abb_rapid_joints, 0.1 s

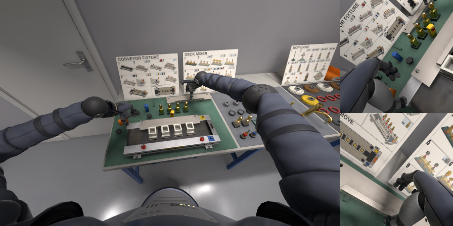R joints 84 14 -111 41 86 -37 29, 764 -142 58, -1 0 -100, 99 14 -1, 66, tips 15 6 124, 24 87 126, 6 87 125, -10 40 66, -22 39 59. L joints 55 62 -64 126 47 -68 47, 483 208 126, 0 1 -100, -96 29 0, 44, tips 15 -17 124, 24 -76 125, 6 -76 125, -10 -40 66, -22 -39 59. Torso joints 698. Base. Head 0 50. Camera 127 0 602, 64 0 -77, 0 -100 0
T_ROB_R: MoveAbsJ [83.8,13.7,-111.2,41.3,85.5,-36.7,29.3], vmax, fine, tool0;
T_ROB_R: g_MoveTo 66.2;
T_ROB_R: Set_thumb [15.2,6.1,124.0];
T_ROB_R: Set_index [23.6,87.3,125.6];
T_ROB_R: Set_middle [6.1,87.3,125.2];
T_ROB_R: Set_ring [-9.8,40.2,66.1];
T_ROB_R: Set_little [-21.6,38.8,59.5];
T_ROB_L: MoveAbsJ [54.7,62.2,-64.2,126.0,47.3,-67.6,46.6], vmax, fine, tool0;
T_ROB_L: g_MoveTo 43.8;
T_ROB_L: Set_thumb [14.7,-17.2,124.3];
T_ROB_L: Set_index [23.5,-75.9,125.2];
T_ROB_L: Set_middle [6.1,-76.1,125.4];
T_ROB_L: Set_ring [-10.1,-40.3,65.9];
T_ROB_L: Set_little [-21.6,-39.3,59.4];
Set_torso [697.8];
Set_base [0.0,0.0,0.0];
Set_head [0.0,50.1];

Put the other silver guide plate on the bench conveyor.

T_ROB_R: MoveAbsJ [83.7,13.8,-111.4,41.3,85.2,-36.4,29.6], vmax, fine, tool0;
T_ROB_R: g_MoveTo 66.4;
T_ROB_R: Set_thumb [15.2,6.0,124.0];
T_ROB_R: Set_index [23.6,87.4,125.6];
T_ROB_R: Set_middle [6.0,87.4,125.2];
T_ROB_R: Set_ring [-9.9,40.3,65.2];
T_ROB_R: Set_little [-20.5,38.8,59.5];
T_ROB_L: MoveAbsJ [50.9,70.9,-64.2,122.4,54.2,-54.4,33.4], vmax, fine, tool0;
T_ROB_L: g_MoveTo 44.0;
T_ROB_L: Set_thumb [14.7,-17.8,124.6];
T_ROB_L: Set_index [23.5,-76.0,125.2];
T_ROB_L: Set_middle [6.1,-76.3,125.4];
T_ROB_L: Set_ring [-10.2,-40.6,65.8];
T_ROB_L: Set_little [-21.4,-39.3,59.5];
